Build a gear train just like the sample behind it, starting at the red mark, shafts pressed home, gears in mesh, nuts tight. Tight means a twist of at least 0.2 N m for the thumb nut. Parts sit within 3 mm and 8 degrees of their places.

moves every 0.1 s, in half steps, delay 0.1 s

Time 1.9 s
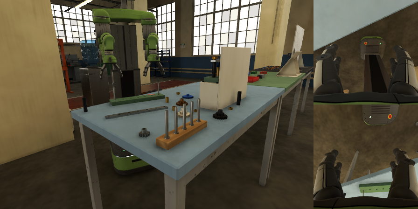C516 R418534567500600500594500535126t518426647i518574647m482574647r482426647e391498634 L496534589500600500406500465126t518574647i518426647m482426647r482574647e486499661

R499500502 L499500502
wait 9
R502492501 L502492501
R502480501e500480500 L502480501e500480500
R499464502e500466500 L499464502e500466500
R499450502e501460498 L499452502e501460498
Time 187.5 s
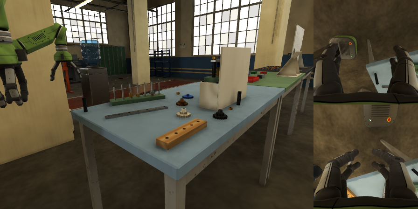C516 R402527367500600501458500591030t518477647i518523647m482523647r482478646e338493335 L366527505500600500591500542126t518574647i518426647m482426647r482574647e321488445

B496472519
B496476517
B497480514
B498484511
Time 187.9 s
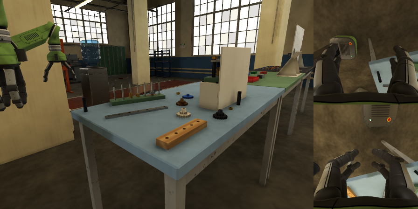C516 R406527360500600501453500588030t518477647i518523647m482523647r482478646e343493326 L363527497500600500588500547126t518574647i518426647m482426647r482574647e321488435

B499488508
B499492505
hold
hold
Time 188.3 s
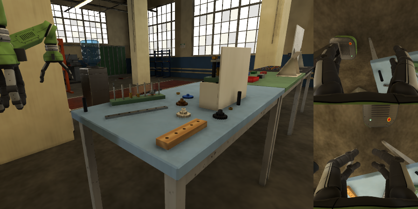C516 R408527358500600501451500587030t518477647i518523647m482523647r482478646e345493323 L362527493500600500587500549126t518574647i518426647m482426647r482574647e321488432

hold
hold
B500498502
B500495504
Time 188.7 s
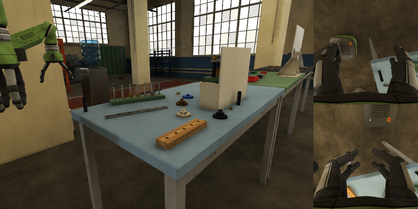C516 R408527359500600500451500587030t518477647i518523647m482523647r482478646e346493323 L361528494500600500587500549126t518574647i518426647m482426647r482574647e321488432

B499491506
B499488508
B499485511
B499483513
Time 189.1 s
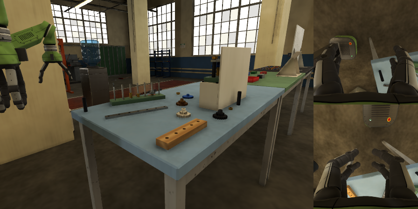C516 R410527356500600500449500586030t518477647i518523647m482523647r482478646e349493319 L360528490500600500586500551126t518574647i518426647m482426647r482574647e321488427

B498480515
B498477518
B498473520
B498470522
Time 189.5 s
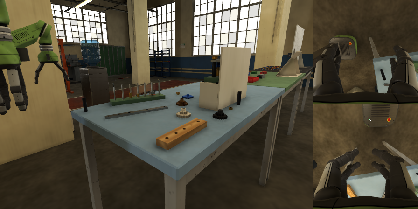C516 R414527353500600500445500584030t518477647i518523647m482523647r482478646e355493312 L358528485500600500584500555126t518574647i518426647m482426647r482574647e322488419

B498468524
B498465527
B498462529
B498459531
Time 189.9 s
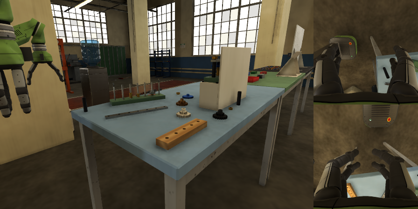C516 R421527347500600500439500579030t518477647i518523647m482523647r482478646e366493302 L355528474500600500579500561126t518574647i518426647m482426647r482574647e324488405

B497457532
B497455534
B497452536
B498450538
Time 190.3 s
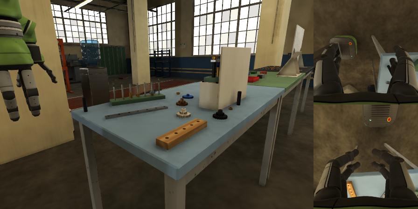C516 R430527341500600500431500573030t518477647i518523647m482523647r482478646e381493289 L352528461500600500573500569126t518574647i518426647m482426647r482574647e329488389

B497448539
B497445541
B497443543
B498441544
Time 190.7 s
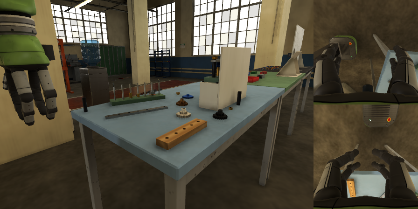C516 R445527333500600500422500563030t518477647i518523647m482523647r482478646e400493277 L351528441500600500563500578126t518574647i518426647m482426647r482574647e337488369

B497440545
B497438547
B497437548
B498435549
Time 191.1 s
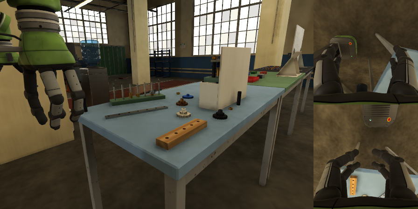C516 R458527328500600501415500553030t518477647i518523647m482523647r482478646e424493266 L352528424500600500553500585126t518574647i518426647m482426647r482574647e348488348

B498434549
B497432551
B497431552
B497430552
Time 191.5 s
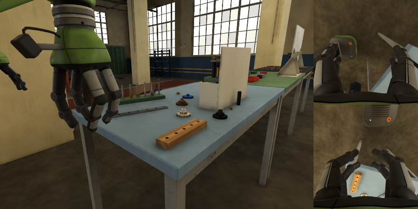C516 R476527325500600500408500539030t518477647i518523647m482523647r482478646e451493257 L356528403500600500539500592126t518574647i518426647m482426647r482574647e364488327

B497430552
B497430553
B498429554
B498428554
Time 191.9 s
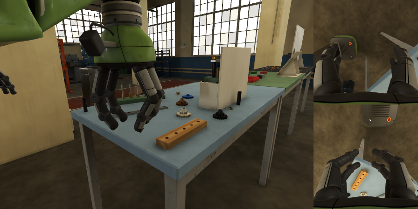C516 R495527323500600501403500524030t518477647i518523647m482523647r482478646e481493253 L364527382500600500524500597126t518574647i518426647m482426647r482574647e384488308

B497428554
B497428555
B497428555
B497428554
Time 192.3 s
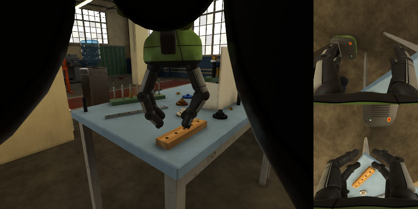C516 R516527326500600501400500506030t518477647i518523647m482523647r482478646e512493254 L377527360500600500506500600126t518574647i518426647m482426647r482574647e407488293

B497428554
B498429553
B498429553
B497430553
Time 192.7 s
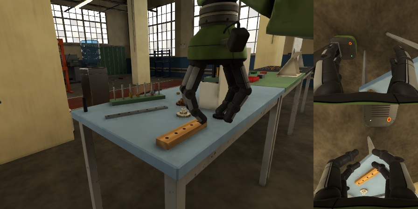C516 R532527330500600501400500492030t518477647i518523647m482523647r482478646e542493260 L390527344500600500492500600126t518574647i518426647m482426647r482574647e432488281

B497432552
B497432551
B497433550
B497434549
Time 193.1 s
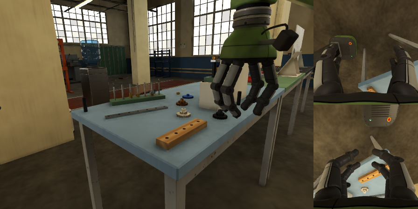C516 R551527339500600500403500475030t518477647i518523647m482523647r482478646e569493270 L408527328500600500475500597126t518574647i518426647m482426647r482574647e458488274

B498436548
B498438547
B497438547
B497440545
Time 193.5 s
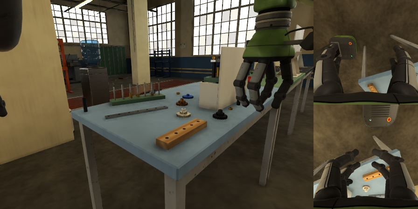C516 R563527348499600500407500463030t518477647i518523647m482523647r482478646e593493283 L423527319500600500463500593126t518574647i518426647m482426647r482574647e482488271

B497442543
B497444542
B497447540
B498449539
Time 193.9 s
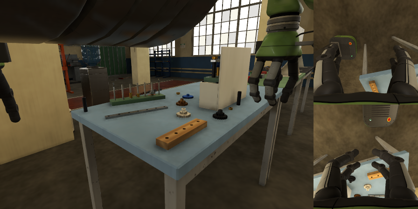C516 R576527359499600500414500450030t518477647i518523647m482523647r482478646e612493297 L442527310500600500450500586126t518574647i518426647m482426647r482574647e504488271

B498451537
B497453535
B497456533
B498458532
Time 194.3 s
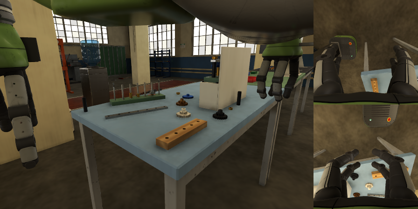C516 R584527369499600500419500441030t518477647i518523647m482523647r482478646e627493311 L456528306500600500441500581126t518574647i518426647m482426647r482574647e522488273

B498460530
B498463528
B498467525
B498469523
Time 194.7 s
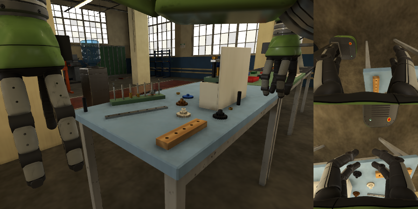C516 R590527377499600500425500434030t518477647i518523647m482523647r482478646e637493323 L467527303500600500434500575126t518574647i518426647m482426647r482574647e536488276

B498472521
B498475519
B498478517
B499481514
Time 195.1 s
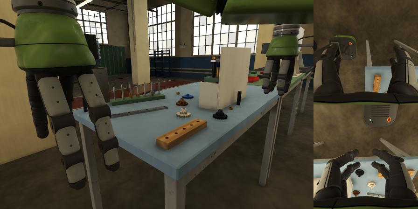C516 R594527383499600500429500430030t518477647i518523647m482523647r482478646e644493331 L475527302500600500430500571126t518574647i518426647m482426647r482574647e545488279

B499484512
B499487510
B499490508
B499494505
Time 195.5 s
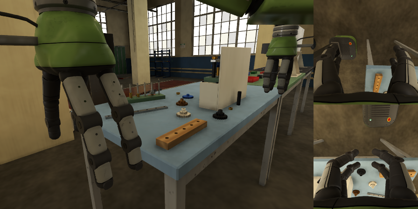C516 R595527386499600500431500428030t518477647i518523647m482523647r482478646e647493336 L480527302500600500428500569126t518574647i518426647m482426647r482574647e550488281

B500497502
B500497500
B501492500
B502484500
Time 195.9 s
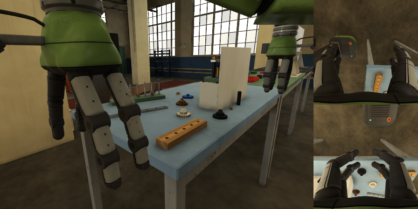C516 R596527387500600500431500427030t518477647i518523647m482523647r482478646e649493338 L481528302500600500428500569126t518574647i518426647m482426647r482574647e552488282

B504475500
B505466500
B506458500
B507452500
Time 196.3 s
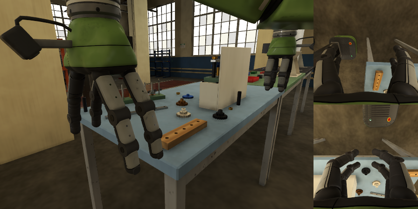C516 R604527398500600500431500428030t518477647i518523647m482523647r482478646e657493349 L489528314500600500428500569126t518574647i518426647m482426647r482574647e560488293

B508447500
B509443500
B509439500
B509436500
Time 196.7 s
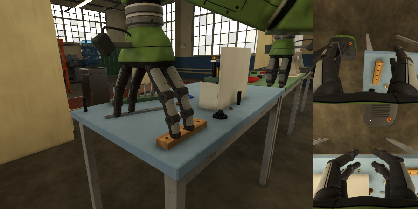C516 R618527418500600500431500427030t518477647i518523647m482523647r482478646e671493369 L503528334500600500427500569126t518574647i518426647m482426647r482574647e574488314

B509435499
B510435499
B510436500
B509439500
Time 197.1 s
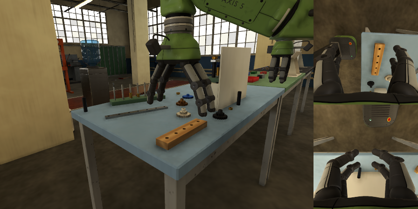C516 R635527442499600500431500428030t518477647i518523647m482523647r482478646e688493392 L520527358500600500428500569126t518574647i518426647m482426647r482574647e591488337

B508443500
B508447500
B507453500
B506460500
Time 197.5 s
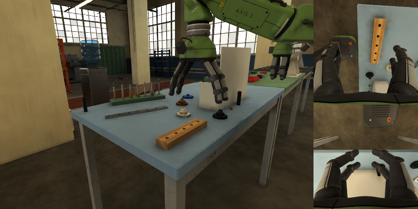C516 R648527459499600500431499428030t518477647i518523647m482523647r482478646e701493411 L532527375500600499428500569126t518574647i518426647m482426647r482574647e604488356

B505467500
B504475500
B502484500
B501492500
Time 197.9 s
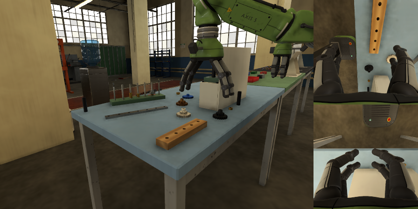C516 R655528470499600500431499428030t518477647i518523647m482523647r482478646e708493421 L540527386500600499428500569126t518574647i518426647m482426647r482574647e611488365

hold
hold
hold
hold
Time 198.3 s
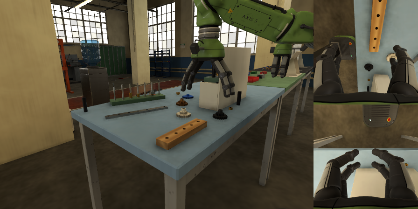C516 R655527470500600500431500428030t518477647i518523647m482523647r482478646e708493421 L540528386500600500428500569126t518574647i518426647m482426647r482574647e611488365

hold
L508498506500496500500t500498500i500502500m500502500r500498500
L512502507500490500500t500495500i500505500m500505500r500495500
L520504510500484500500t500495500i500505500m500505500r500495500e517498497
